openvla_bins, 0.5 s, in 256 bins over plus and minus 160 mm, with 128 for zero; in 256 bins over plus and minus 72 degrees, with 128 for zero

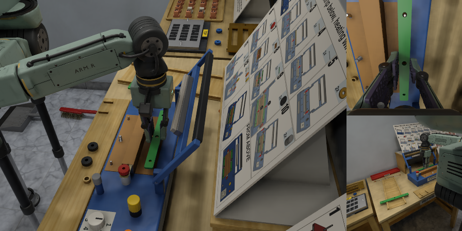R -40 39 829, 4 76 65, 99 7 -14, 19. Base. Camera 660, -4 -77 -64

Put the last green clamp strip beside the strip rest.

127 112 116 127 128 129 29 128 128 128
